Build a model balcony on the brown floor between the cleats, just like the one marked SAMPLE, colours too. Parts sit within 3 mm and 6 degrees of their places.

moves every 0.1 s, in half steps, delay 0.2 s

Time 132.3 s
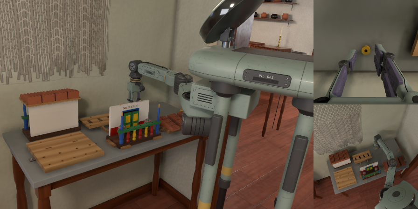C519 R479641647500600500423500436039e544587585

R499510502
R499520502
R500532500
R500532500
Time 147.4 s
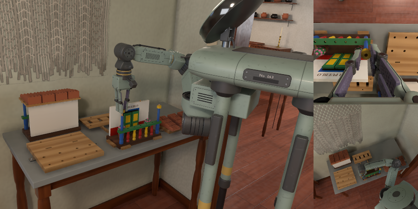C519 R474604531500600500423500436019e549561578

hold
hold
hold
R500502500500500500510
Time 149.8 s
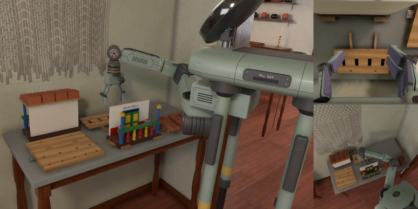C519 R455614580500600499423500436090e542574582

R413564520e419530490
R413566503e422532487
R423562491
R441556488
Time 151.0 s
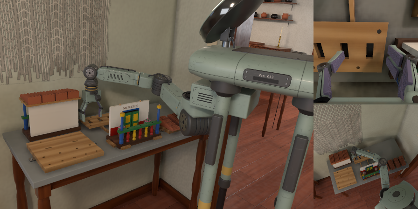C519 R427640586500600500423500436091e516588579

R498538499
R500544500e503518503
R500530500e499510502
Re502500501
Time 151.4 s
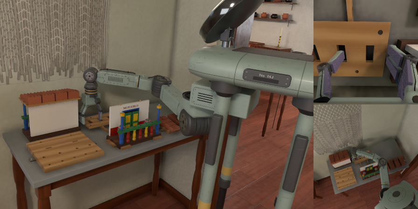C519 R426645586500600500423500436090e516590579

hold
R500500500500502500460
R500500500500502500460
R501500498500500500460
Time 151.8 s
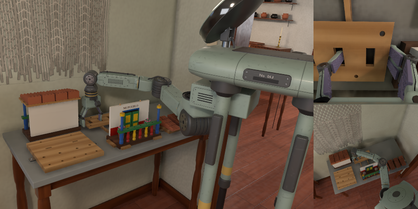C519 R426648586500600500423500436090e516591579

R501500498500500500490
R500500500500500500490
R500500500500500500490
hold
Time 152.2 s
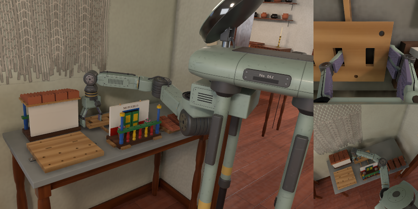C519 R426648586500600500423500436086e517591580

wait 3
R503474503
R513448506
R537426515
R562424523e555460512
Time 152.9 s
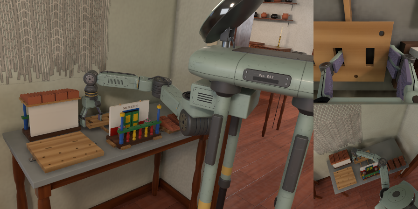C519 R426646586500600500423500436086e517590580

R579428528e573460514
R589432529e578464513
R593440524e581472510
R594444520e582472506
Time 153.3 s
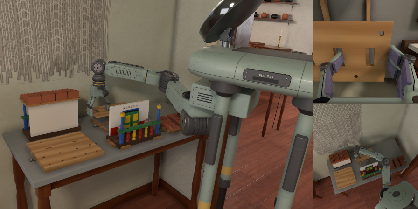C519 R437631590499600500423499436086e527583582

R598442515e585472501
R598440507e585472496
R595440491e582474491
R587438474e575470487
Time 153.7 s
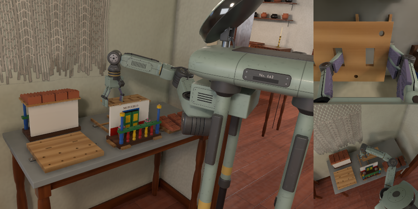C519 R457619595499600500423499436086e545577583

R575438452e565470484
R560440432e549468483
R537446411e530468484
R515456400e508468486
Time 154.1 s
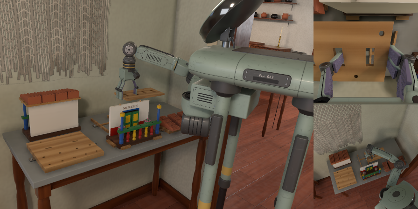C519 R473609592499600501423499436086e561572581

R497466393e489466488
R485476391e474466490
R472488391e461468492
R468500392e454472492
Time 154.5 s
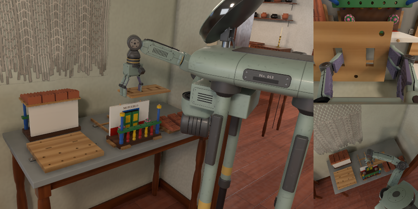C519 R479598571499600501423500436086e565565578

R470516407e456480495
R474530425
R480536454
R489530480
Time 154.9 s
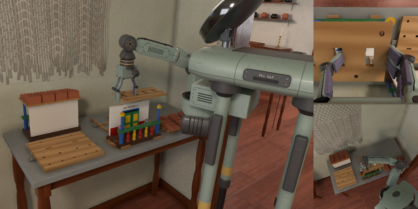C519 R474597550500600501423500436086e557560576

R496518493
hold
R500500500
hold
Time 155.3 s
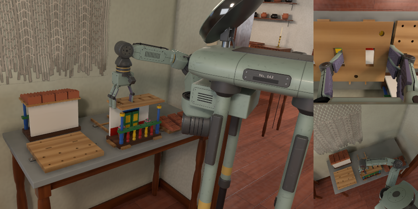C519 R471604544500600500423500436086e553561577

hold
R500508500
R500518500
R500518500
R499514502
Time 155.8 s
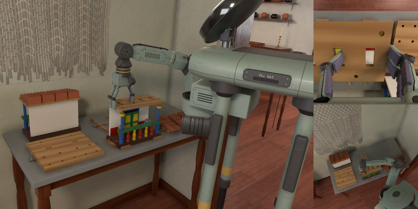C519 R471605544500600500423500436086e553561577

R500512500
R500514500
hold
hold
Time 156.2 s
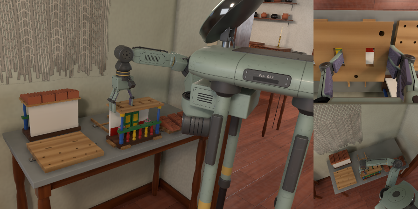C519 R471608544500600500423500436086e553563578

hold
R500500500
R500502500500500500510
R500502500500500500504
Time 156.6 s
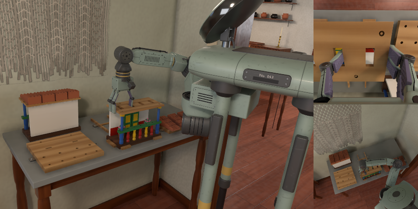C519 R471609544500600500423500436086e553563578

hold
hold
R500496500
R500480500e502486494
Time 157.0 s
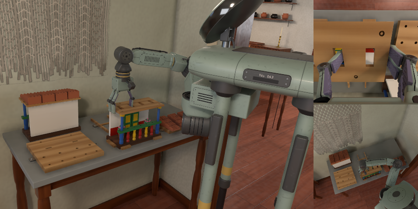C519 R471609544500600500423500436090e553563578

R500462500e501478490
R500454500
R500458500
R500474500
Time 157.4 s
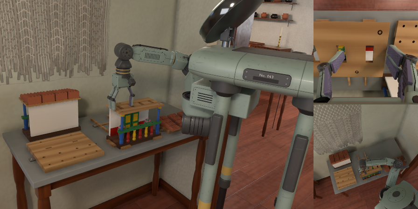C519 R471604544500600500423500436090e553561577

R500490500
hold
hold
R510484507502500501475
R523468520
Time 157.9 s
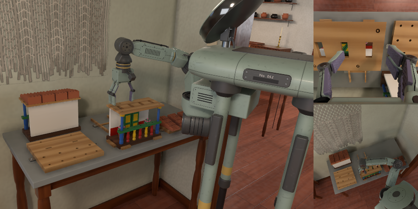C519 R471599544500600500423500436090e553559576

R549464540503500503500
R569470556503500503500e578514496
R582480569505500504500e593524495
R589488573505500504500e598534492
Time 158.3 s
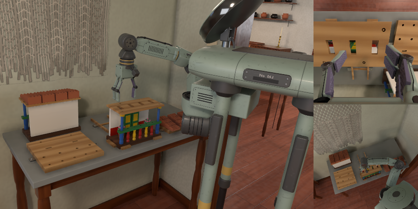C519 R476594548499600502423500436078e559559576

R591500573505500504500e604528479
R592506576505500504500e609518464
R591512573506500502500e606512455
R590518575506500502500e599516450
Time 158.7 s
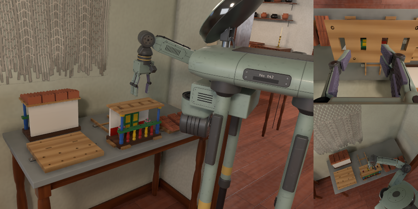C519 R494592563495600505423499436065e579565574

R587526572508500502500e594516445
R584536569507500504500e586522444
R577554563507500504500e575536452
R567574556505500504500e568532449
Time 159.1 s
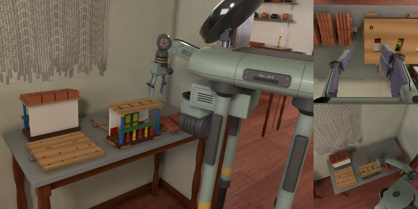C519 R512595578492599509423500436065e600569564

R550594542505500504500e557538457
R534602527505500504500e544550472
R517604513507500504500e532558483
R508596507
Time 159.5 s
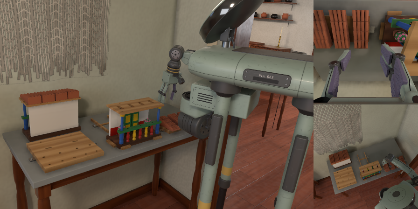C519 R526610590489599512423499436065e615576554

R502572501504500501500
R500548500
R500522500
hold
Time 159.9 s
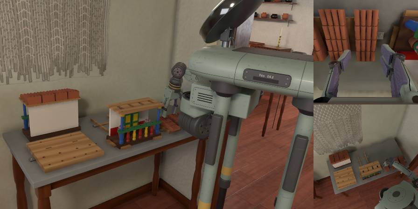C519 R529629592487598515423500436065e620587552

hold
hold
R498510501
R498520501500502500500
R498532501
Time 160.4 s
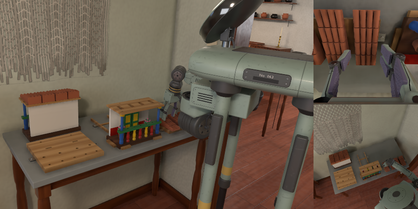C519 R529632592487598516423500436065e620589552

R500536500
R500526500
hold
hold
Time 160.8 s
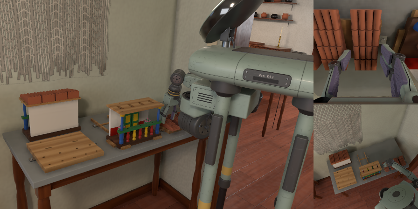C519 R528638592487598516423500436065e620592552

R500498500500500500460
R500500500500500500460
R500500500500500500460e501492498
R500500500500500500460
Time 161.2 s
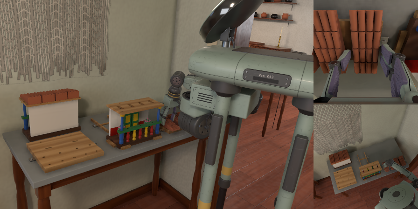C519 R528639592487598516423500436065e621592552

R500500500500500500490
R500500500500500500490
R500500500500500500490
hold
